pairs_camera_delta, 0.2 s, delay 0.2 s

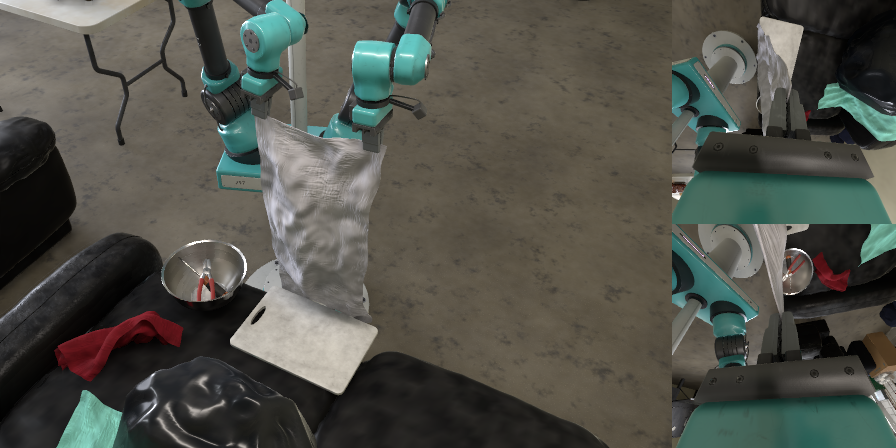R -175 -264 1465, -12 72 68, -46 56 -69, 2. L 80 -173 1369, 3 79 61, -46 55 -69, 2. Camera 2057, 1 -73 -69

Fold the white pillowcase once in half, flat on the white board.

R: position x=-2 y=+2 z=-2 grip=-2 | L: position x=-1 y=+2 z=-3 grip=-2
